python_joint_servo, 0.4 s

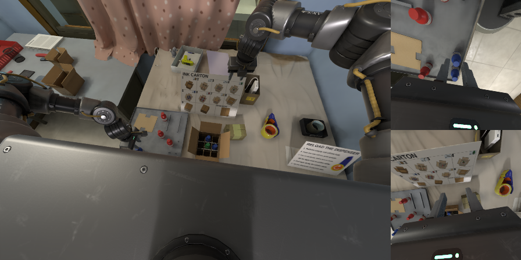R joints 95 13 -105 77 -72 -6 148, 644 -121 390, 26 0 -97, 11 -99 3, 46. L joints 69 57 -122 121 -49 -34 -126, 296 364 172, 0 0 -100, -100 0 0, 29. Torso joints 941. Base. Camera 109 9 874, 41 6 -91, 14 -99 0
right.servo_j([1.658, 0.219, -1.825, 1.337, -1.249, -0.099, 2.582])
right.gripper.move(0.046)
left.servo_j([1.204, 0.998, -2.136, 2.108, -0.853, -0.587, -2.194])
left.gripper.move(0.029)
torso.move(0.941)
base.move(0.000, 0.000, 0.000)

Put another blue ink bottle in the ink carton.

right.servo_j([1.658, 0.220, -1.825, 1.340, -1.249, -0.100, 2.584])
left.servo_j([1.101, 1.050, -2.141, 1.990, -0.692, -0.569, -2.399])
